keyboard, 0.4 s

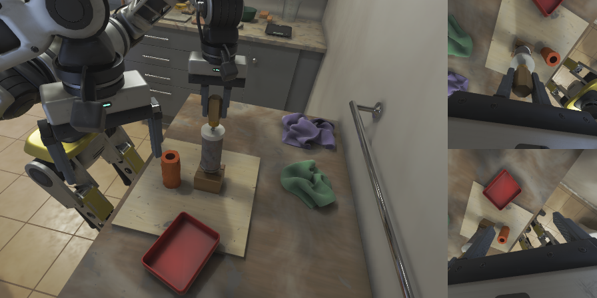R -134 275 274, 0 100 0, -86 0 -51, 110. L 7 320 492, 0 100 0, -100 0 2, 31. Base. Camera 572, 6 66 75, 100 -8 0

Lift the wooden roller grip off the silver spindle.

R> d1 w1 x32 L> r2 x9
